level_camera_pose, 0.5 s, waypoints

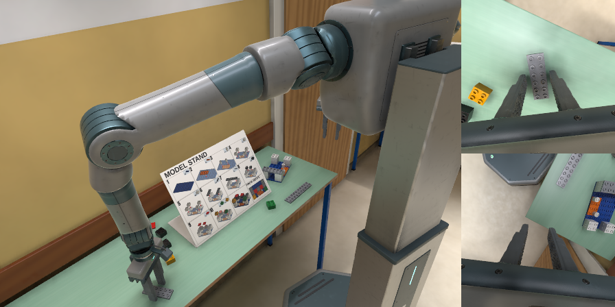R 378 645 1151, 0 100 0, -90 0 44, 39. L -302 837 590, 1 100 0, -26 0 -96, 46. Base. Camera 853, -4 52 85, 100 8 0
R595661538500600500410500544039 L425709398501600500474500404046 B500500500

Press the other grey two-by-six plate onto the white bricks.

R595661538500600500411500545039 L425710398500600500474500404006
